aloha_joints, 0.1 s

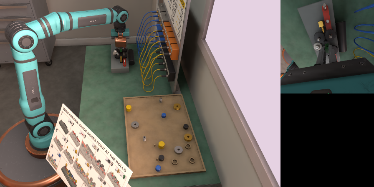R joints -12 3 98 0 79 124, 676 133 106, 0 0 -100, 93 -36 0, 11. Base. Camera 192 -1101 1018, 32 63 -71, 90 -44 2
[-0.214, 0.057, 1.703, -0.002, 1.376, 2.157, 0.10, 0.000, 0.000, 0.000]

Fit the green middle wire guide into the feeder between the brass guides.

[-0.214, 0.058, 1.714, -0.002, 1.365, 2.157, 0.00, 0.000, 0.000, 0.000]
